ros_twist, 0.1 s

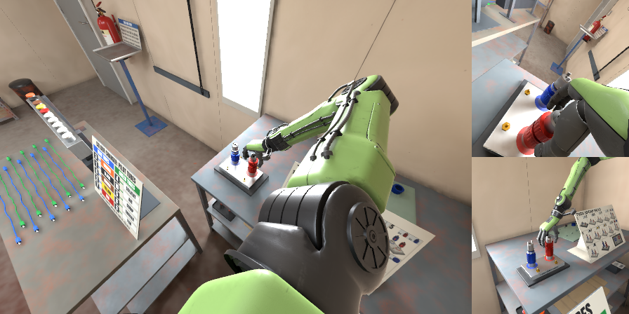R 360 -527 972, -1 1 -100, 99 -10 -1, 61, tips 15 9 124, 24 85 126, 7 85 126, -10 40 66. Base. Head -52 50. Camera 97 -61 1628, 39 -51 -77, -79 -61 0

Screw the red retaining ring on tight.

twist: {linear: {x: -0.001, y: 0.000, z: 0.006}, angular: {x: -0.12, y: -0.02, z: 0.58}}
gripper: {position: 0.061}
thumb: {thumb_x: 0.000, thumb_y: 0.000, thumb_z: 0.000}
index: {index_x: 0.000, index_y: 0.000, index_z: 0.000}
middle: {middle_x: 0.000, middle_y: 0.000, middle_z: 0.000}
ring: {ring_x: 0.000, ring_y: 0.000, ring_z: 0.000}
cmd_vel: {linear: {x: 0.000, y: 0.000}, angular: {z: 0.00}}
head: {pan: 0.00, tilt: 0.00}
